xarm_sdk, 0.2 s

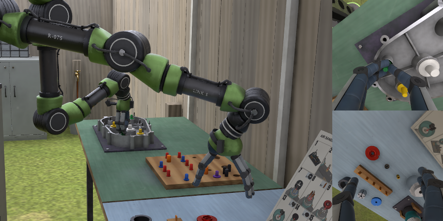R 706 -237 133, 0 -1 -100, 94 -34 0, 126, tips 0 -75 146, 12 74 147, -12 74 147. L 289 523 75, -2 -7 -100, 22 97 -7, 0, tips 0 8 145, 12 -5 146, -12 -7 146. Base. Camera 668 -1392 567, -10 97 -20, 99 11 3
right.set_servo_cartesian([706.1, -236.7, 133.4, -180.0, 0.4, 70.2])
right.set_gripper_position(850)
right.move_thumb(0.0, -74.9, 145.6)
right.move_index(11.5, 73.6, 146.7)
right.move_middle(-11.5, 73.6, 146.7)
left.set_servo_cartesian([289.5, 522.8, 74.7, -176.0, -0.5, 167.1])
left.set_gripper_position(0)
left.move_thumb(0.0, 8.4, 145.2)
left.move_index(11.5, -4.6, 145.9)
left.move_middle(-11.5, -7.5, 146.2)
base.move(0.0, 0.0, 0.0)

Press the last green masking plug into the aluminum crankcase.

right.set_servo_cartesian([706.5, -236.3, 133.6, -180.0, 0.4, 70.2])
left.set_servo_cartesian([289.3, 523.2, 77.6, -175.8, -0.6, 167.1])
left.move_thumb(0.0, 3.0, 143.0)
left.move_index(11.5, -1.1, 144.5)
left.move_middle(-11.5, -3.0, 144.4)
